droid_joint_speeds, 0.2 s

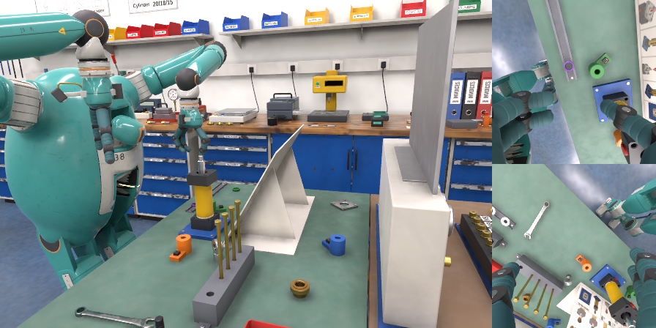R joints 93 90 -59 127 115 -97 -74, 324 -276 305, 0 0 -100, -71 71 0, 126, tips 0 -76 145, 12 74 147, -12 74 147. L joints 110 64 -92 134 -77 72 72, 299 131 196, -1 -1 -100, 96 -28 -1, 51, tips 0 39 139, 12 -29 131, -12 -30 131. Torso joints 485. Base. Camera 845 -847 457, -33 90 -26, 94 34 -4

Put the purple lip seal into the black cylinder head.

[0.01, -0.01, 0.00, 0.00, 0.00, 0.00, 0.01, 0.00, 0.000, 0.000, 0.000, 0.000, 0.000, 0.000, 0.000, 0.000, 0.000, -0.31, -0.13, -0.46, 0.18, -0.77, -0.37, 1.26, 0.68, 0.000, -0.032, -0.016, 0.000, 0.006, 0.000, 0.000, 0.007, 0.001, 0.000, 0.000, 0.000, 0.00]
